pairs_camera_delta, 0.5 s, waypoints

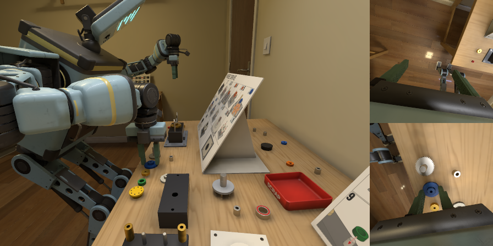R -110 119 551, 4 95 31, 100 -3 -6, 34. L -61 -294 1087, 5 95 30, -5 31 -95, 110. Base. Camera 297, -5 -95 -30

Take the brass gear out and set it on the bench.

R: position x=-1 y=-24 z=-8 rotation rx=-0.1 ry=+0.1 rz=-0.1 grip=+1 | L: position x=+0 y=+0 z=-1 rotation rx=+0.1 ry=+0.0 rz=+0.1 | base forward=+0 left=+0 turn_left=+0.0
